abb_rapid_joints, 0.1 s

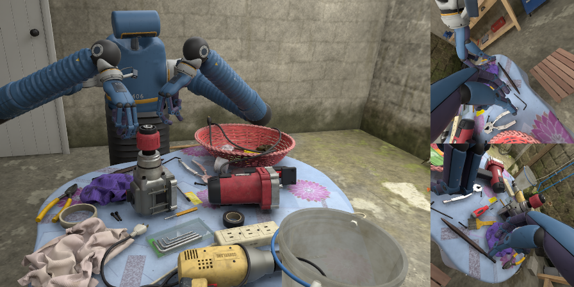R joints 103 33 -61 102 63 -92 34, 819 -84 863, -1 -10 -99, 91 42 -6, 30, tips 15 18 145, 24 63 142, 7 64 142, -9 31 70. L joints 94 31 -46 105 83 -96 1, 742 86 874, -4 10 -99, -42 90 11, 32, tips 15 -17 145, 23 -63 142, 7 -63 142, -9 -31 70. Torso joints 102. Camera 1753 -85 1203, -88 28 -38, 28 96 4
T_ROB_R: MoveAbsJ [102.6,32.7,-60.7,102.1,63.2,-92.2,34.5], vmax, fine, tool0;
T_ROB_R: g_MoveTo 30.1;
T_ROB_R: Set_thumb [15.2,18.2,144.7];
T_ROB_R: Set_index [23.6,63.2,142.2];
T_ROB_R: Set_middle [6.6,63.5,142.0];
T_ROB_R: Set_ring [-8.7,31.2,70.3];
T_ROB_L: MoveAbsJ [93.6,31.3,-45.8,104.8,82.9,-96.4,0.6], vmax, fine, tool0;
T_ROB_L: g_MoveTo 31.5;
T_ROB_L: Set_thumb [15.2,-16.9,144.8];
T_ROB_L: Set_index [23.4,-63.5,142.0];
T_ROB_L: Set_middle [6.6,-63.4,141.9];
T_ROB_L: Set_ring [-8.7,-31.2,70.3];
Set_torso [102.2];

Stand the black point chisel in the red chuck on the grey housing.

T_ROB_R: MoveAbsJ [99.3,32.6,-61.7,103.9,60.1,-90.1,36.1], vmax, fine, tool0;
T_ROB_R: g_MoveTo 31.1;
T_ROB_R: Set_thumb [14.2,18.2,144.7];
T_ROB_R: Set_index [23.9,64.5,142.2];
T_ROB_R: Set_middle [6.6,64.5,142.0];
T_ROB_R: Set_ring [-8.7,31.2,70.2];
T_ROB_L: MoveAbsJ [90.7,31.0,-47.1,105.4,80.4,-94.0,-0.3], vmax, fine, tool0;
T_ROB_L: g_MoveTo 27.3;
T_ROB_L: Set_thumb [15.2,-16.9,143.8];
T_ROB_L: Set_index [23.4,-64.5,141.9];
T_ROB_L: Set_middle [6.6,-64.4,141.9];
T_ROB_L: Set_ring [-8.7,-31.2,71.3];
